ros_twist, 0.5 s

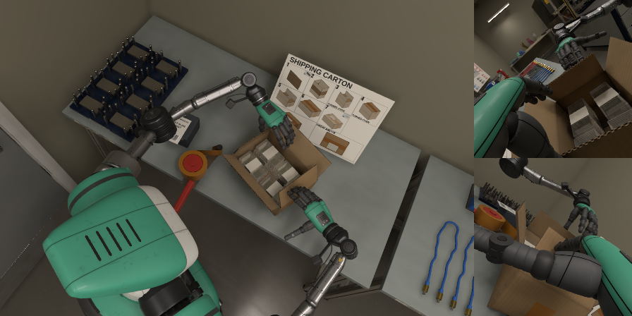R 557 -97 950, 1 59 -80, 1 80 59, 80, tips 119 14 59, 21 109 123, 4 109 125, -13 110 121, -29 102 103. L 620 141 1016, 4 -41 -91, -8 91 -41, 96, tips 14 16 121, 21 -106 124, 4 -106 125, -12 -107 122, -28 -104 102. Base. Camera 105 -218 2122, 30 30 -91, 82 -57 8

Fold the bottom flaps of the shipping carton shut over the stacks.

right_twist: {linear: {x: -0.001, y: 0.050, z: -0.035}, angular: {x: -0.07, y: 0.00, z: 0.00}}
right_gripper: {position: 0.082}
right_thumb: {thumb_x: 0.000, thumb_y: 0.000, thumb_z: 0.000}
right_index: {index_x: 0.000, index_y: 0.000, index_z: 0.000}
right_middle: {middle_x: 0.001, middle_y: -0.008, middle_z: 0.001}
right_ring: {ring_x: 0.000, ring_y: 0.000, ring_z: 0.000}
right_little: {little_x: 0.000, little_y: 0.000, little_z: 0.000}
left_twist: {linear: {x: 0.002, y: -0.067, z: -0.037}, angular: {x: 0.24, y: 0.01, z: 0.00}}
left_gripper: {position: 0.093}
left_thumb: {thumb_x: 0.002, thumb_y: -0.008, thumb_z: 0.003}
left_index: {index_x: 0.000, index_y: 0.000, index_z: 0.000}
left_middle: {middle_x: 0.000, middle_y: 0.000, middle_z: 0.000}
left_ring: {ring_x: 0.000, ring_y: 0.000, ring_z: 0.000}
left_little: {little_x: 0.000, little_y: 0.000, little_z: 0.000}
cmd_vel: {linear: {x: 0.000, y: 0.000}, angular: {z: 0.000}}
